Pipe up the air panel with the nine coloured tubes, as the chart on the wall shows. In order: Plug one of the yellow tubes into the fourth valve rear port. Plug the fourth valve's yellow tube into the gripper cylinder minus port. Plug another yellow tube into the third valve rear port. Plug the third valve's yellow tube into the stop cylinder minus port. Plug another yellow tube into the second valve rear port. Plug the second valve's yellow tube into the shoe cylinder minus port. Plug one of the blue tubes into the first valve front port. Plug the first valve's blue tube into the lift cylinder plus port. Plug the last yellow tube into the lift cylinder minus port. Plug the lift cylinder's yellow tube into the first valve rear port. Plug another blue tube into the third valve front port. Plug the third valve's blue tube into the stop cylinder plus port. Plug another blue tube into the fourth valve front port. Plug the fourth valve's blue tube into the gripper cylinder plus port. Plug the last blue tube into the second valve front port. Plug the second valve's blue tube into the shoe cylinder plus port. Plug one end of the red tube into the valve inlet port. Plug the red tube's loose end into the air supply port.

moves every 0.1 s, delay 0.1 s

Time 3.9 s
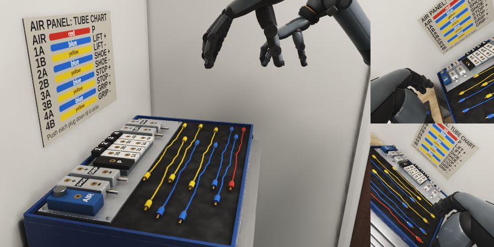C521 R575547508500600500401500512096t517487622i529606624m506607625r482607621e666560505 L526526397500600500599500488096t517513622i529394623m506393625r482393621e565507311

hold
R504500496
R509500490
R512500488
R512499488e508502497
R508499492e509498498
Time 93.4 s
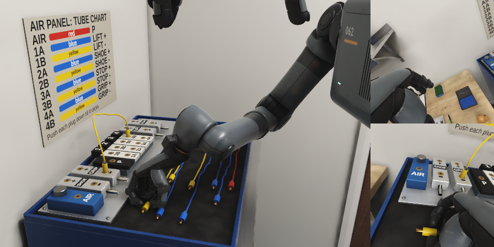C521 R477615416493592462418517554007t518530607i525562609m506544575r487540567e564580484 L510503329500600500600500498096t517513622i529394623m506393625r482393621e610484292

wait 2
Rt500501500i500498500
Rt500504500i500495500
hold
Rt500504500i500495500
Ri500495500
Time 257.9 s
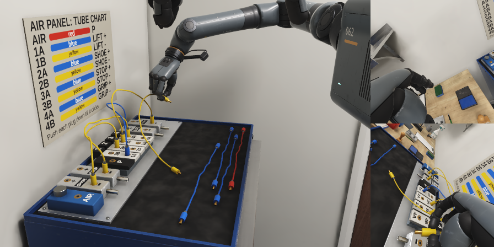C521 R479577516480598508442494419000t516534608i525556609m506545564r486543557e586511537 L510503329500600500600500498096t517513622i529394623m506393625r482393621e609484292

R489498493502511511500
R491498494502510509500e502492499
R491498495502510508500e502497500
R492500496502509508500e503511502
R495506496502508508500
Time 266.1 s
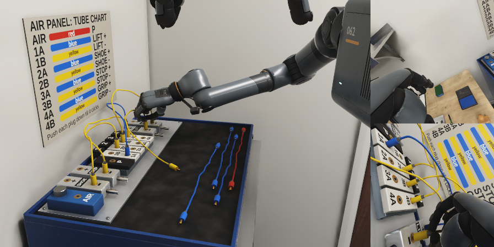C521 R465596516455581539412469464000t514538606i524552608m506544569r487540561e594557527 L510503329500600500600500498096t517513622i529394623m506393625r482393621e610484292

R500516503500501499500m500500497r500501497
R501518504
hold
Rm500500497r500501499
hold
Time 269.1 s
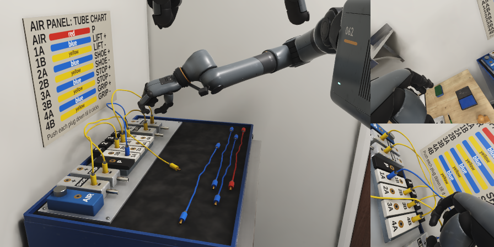C521 R473586504467591525409477465007t517530608i525562609m506544576r487541566e594542535 L510503329500600500600500498096t517513622i529394623m506393625r482393621e610484292

R517506457482495481500
R517508456482495480500
R516509457482496480500
R515512460483496482500
R512517466485496484500
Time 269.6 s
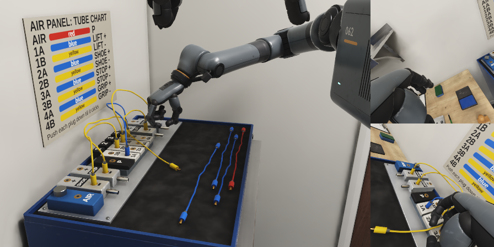C521 R484589479501600491407498464006t517530608i525562609m506544575r487541566e585537535 L510503329500600500600500498096t517513622i529394623m506393625r482393621e610484292

R507525479488497487500
R503531491491498491500
R500530498494499494500
R499524500496499496500
R500513500
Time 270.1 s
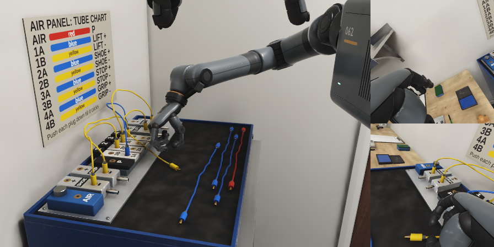C521 R488603468523593471410510459006t517531608i525562609m506544575r487541566e579546530 L510503329500600500600500498096t517513622i529394623m506393625r482393621e610484292

R500504500
R500500500500500500500
hold
hold
R500501499502499501500
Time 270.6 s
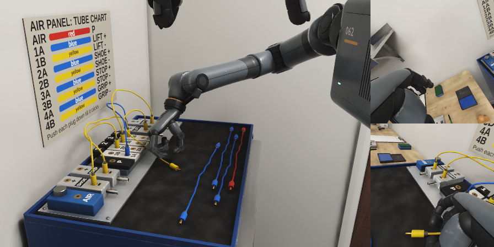C521 R488607468525592469410510458006t517531608i525562609m506544575r487541566e579548529 L510503329500600500600500498096t517513622i529394623m506393625r482393621e610484292

R501502496503497503500
R503502493504495505500
R504503491506493506500
R503503491506493506500
R502503493505494506500
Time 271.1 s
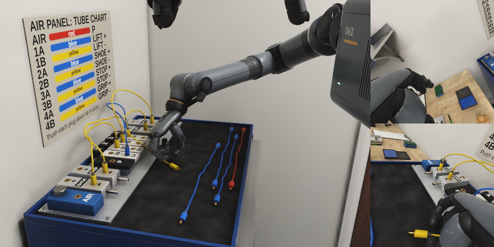C521 R488608466522595476412508453006t517531608i525562609m506544575r487541566e578548529 L510503329500600500600500498096t517513622i529394623m506393625r482393621e610484292

R502505495503496504500
R501507498
R500508500
R500508500
R500508499
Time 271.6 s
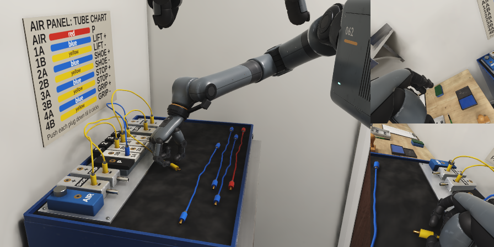C521 R489611464517597484416506447006t517531608i525562609m506544575r487541566e578550528 L510503329500600500600500498096t517513622i529394623m506393625r482393621e610484292

R500507500
hold
R500501500
hold
hold
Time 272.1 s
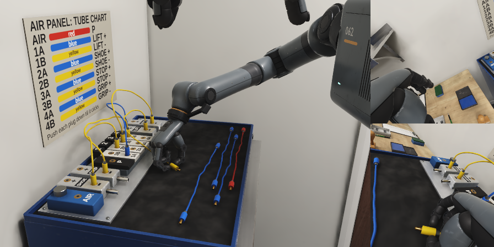C521 R489614464517597484416506447006t517530608i525562609m506544575r487541566e578551528 L510503329500600500600500498096t517513622i529394623m506393625r482393621e610484292

R500500500t500502500i500497500
R500501500t500504500i500495500
hold
Rt500503500i500495500
Rt500500499i500499499
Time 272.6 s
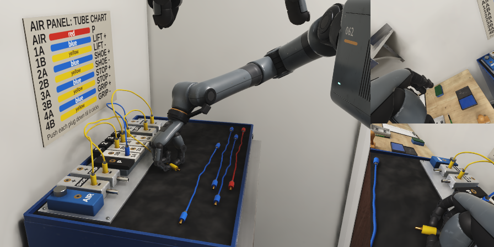C521 R489614464517597484416506447002t517533608i525559609m506544575r487541566e578551527 L510503329500600500600500498096t517513622i529394623m506393625r482393621e610484292

Rt501502498i500497497m500500497r500500498
Rr500500497
R500500500t501504499i500496499m500500497
R501497500t500503500m500500497r500500497
R501494500t500502500i500498500m500500497r500500497
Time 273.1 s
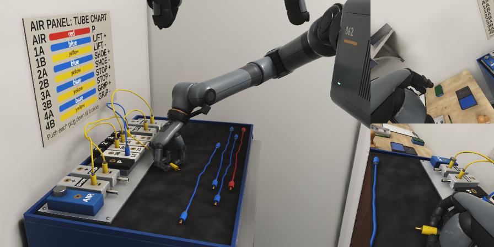C521 R489614464517597484416506447001t518533607i525557608m506544572r487541564e578552527 L510503329500600500600500498096t517513622i529394623m506393625r482393621e610484292

R500492500m500500497
R499491501
R500488501
R500484500
R500485500
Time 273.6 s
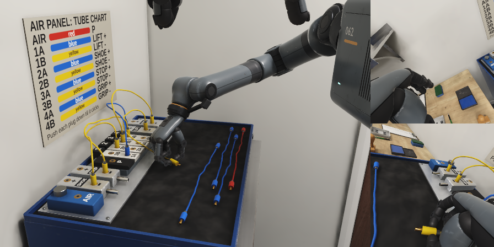C521 R489610464517597484416506447002t517533608i525557609m506544569r487541561e579549529 L510503329500600500600500498096t517513622i529394623m506393625r482393621e610484292

R500487500
R501493500
R500498500
hold
hold
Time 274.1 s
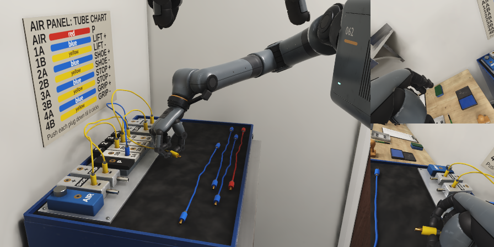C521 R489604464517597483416506447002t517533608i525557609m506544568r487541561e578547530 L510503329500600500600500498096t517513622i529394623m506393625r482393621e610484292

R496488500502499503500i500497499
R491474501505499506500t501503499r500501499
R486463501507498509500t501504498i500496498m500500499
R481460502509498512500m500500498
R474468502511497517500r500500499
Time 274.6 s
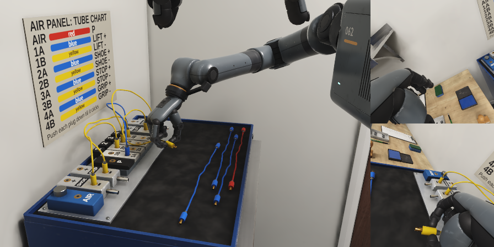C521 R485594464509599490416502445001t517533608i525557609m506544568r487541560e577544530 L510503329500600500600500498096t517513622i529394623m506393625r482393621e610484292

R468479503513497521500
R465485503514497522500r500500499
R464487503514496523500t501505499i500495498m500501498r500501498
R464489503514496524500t501506498
R464490504513497524500i499494497m500501498r500501498
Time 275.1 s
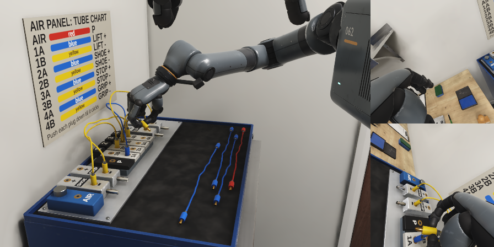C521 R466582467472595514422486438001t517533607i525557609m506544566r487542559e571545528 L510503329500600500600500498096t517513622i529394623m506393625r482393621e610484292

R465492504512497523500t501507497i499493496
R468497504511497522500t502508497m500500499
R477511504508498517500
R485524505506499512500
R490531505504499508500
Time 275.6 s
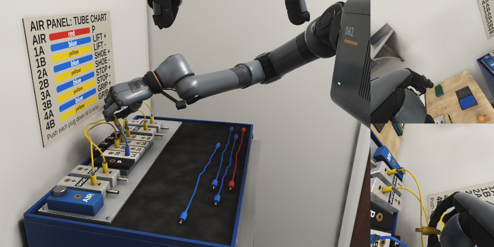C521 R448579470438572530435473429000t516534607i525556609m506545564r486543557e568556520 L510503329500600500600500498096t517513622i529394623m506393625r482393621e610484292

R493532504503499506500
R495529504502499506500t502506498i500494497r500500499
R496524503502500505500
R498514502501500503500t501503499i500496499
Rr500500501
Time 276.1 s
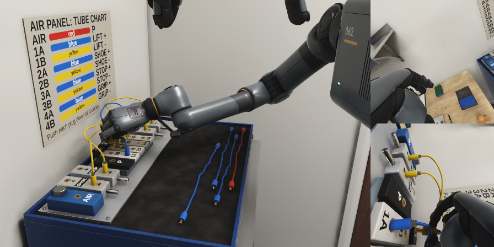C521 R444594472429562533439470426000t516534607i525556609m506545564r486543556e572569511 L510503329500600500600500498096t517513622i529394623m506393625r482393621e610484292

Rt501504499m500500501
Rr500499502
Ri500495497
R499502500501500502500t502505498
R499504500502500504500i500494497r500501499
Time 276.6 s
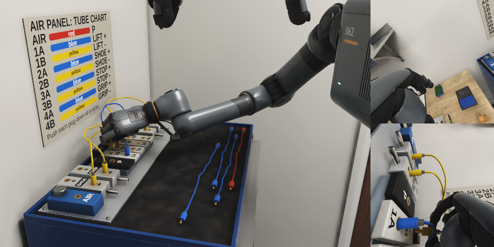C521 R444596472429562533440470426001t516534608i525557610m506545565r487542558e573571510 L510503329500600500600500498096t517513622i529394623m506393625r482393621e610484292

R499505500502501505500t502506498m500500499
R499505501502501504500t502507497i499493496
R499505501501500502500t502508497i499492496
R498504502t502507497i499493496
R497503501500500501500i499492496
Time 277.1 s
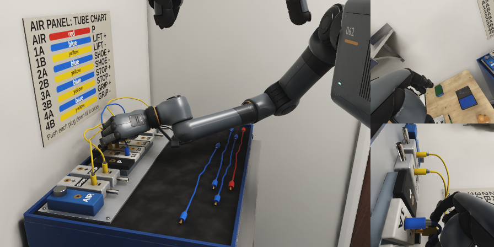C521 R443597471425556535441469425000t516534607i525556609m506545564r486543557e575576504 L510503329500600500600500498096t517513622i529394623m506393625r482393621e610484292

R497502501i500493497r500500499
R497503502t503507497i500492496
R497503502t503508497i499491495
R496504503t503509496i499490494
R496504503t503510496
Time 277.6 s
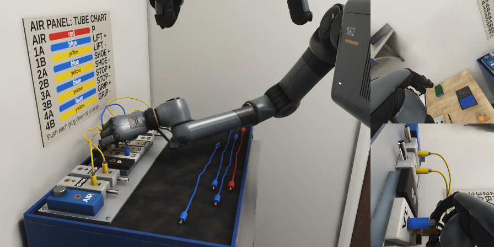C521 R442598471424555536442468425000t515535607i525556609m506545564r486543556e575577503 L510503329500600500600500498096t517513622i529394623m506393625r482393621e610484292

R499504503
R502503502
R504502501i499489494
R506502501
R506502500
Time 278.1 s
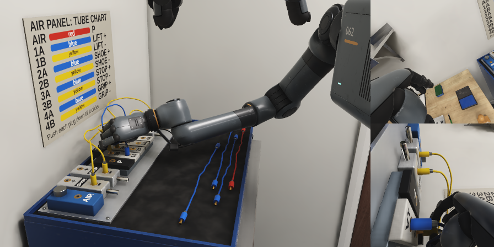C521 R443599471425555535442468425000t515535607i525557609m506545564r486543556e576577502 L510503329500600500600500498096t517513622i529394623m506393625r482393621e610484292

R506503499
R504505499
R502507500
hold
hold
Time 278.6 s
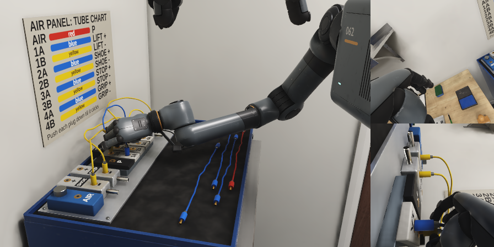C521 R445600471424555535442468425000t515535607i525557609m506545564r486543556e578578502 L510503329500600500600500498096t517513622i529394623m506393625r482393621e610484292

hold
R500502501
R500501501t503507497i499492495m500500501r500499502
R500501500t503501499i500498498m500499506r500498506
R500500500500500499500t502497500i500504499m500499509r500499507
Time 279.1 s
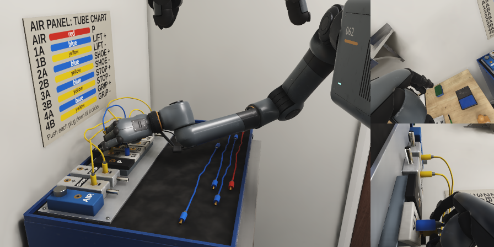C521 R445600471424555535442468425000t515535607i525557609m506545564r486543556e578578502 L510503329500600500600500498096t517513622i529394623m506393625r482393621e610484292

R500499500498500497500t503496501i501505500m500501507r500500507
R500498500496499495500t502496501i500505500m500500507r500499506
R499496499495498493500m500500505
R499494499493498491500t501497501i500501500
R498493499492498489500t501498500i500499500
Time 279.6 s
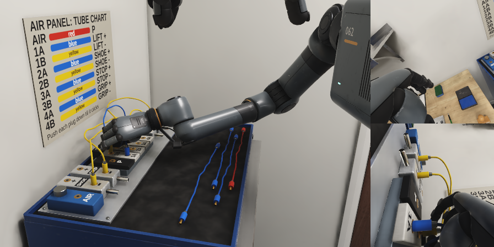C521 R445599471428562532440468426006t517531608i525563609m506544575r487540566e575573507 L510503329500600500600500498096t517513622i529394623m506393625r482393621e610484292

R498493500491498488500
R499493500492498489500
R500494500493498490500t500501500
R499496500495499492500
R499498501497500495500t499502500
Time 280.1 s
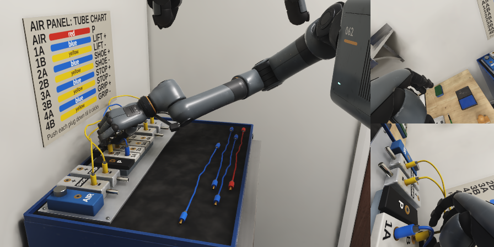C521 R444596471441579519436469430007t518529608i525562609m506544576r487540567e566558518 L510503329500600500600500498096t517513622i529394623m506393625r482393621e610484292

Rm500500499
R500499500499500499500
hold
hold
hold
